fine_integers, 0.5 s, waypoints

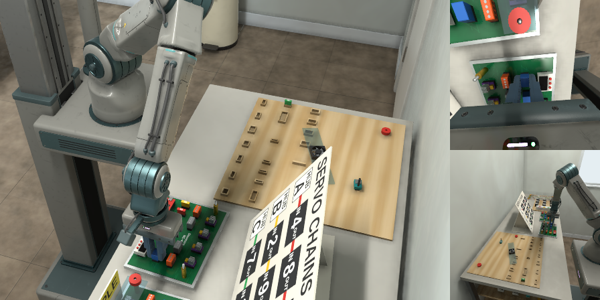R 312 -389 886, 0 0 -100, -100 7 0, 14. Base. Camera 652 -1046 1835, -21 71 -67, 96 28 0
31219,-38922,88622,-21425,22960,5,1385,0,0,0

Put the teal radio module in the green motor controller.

31260,-38984,88774,-21437,22968,-18,2885,-1,1,-3
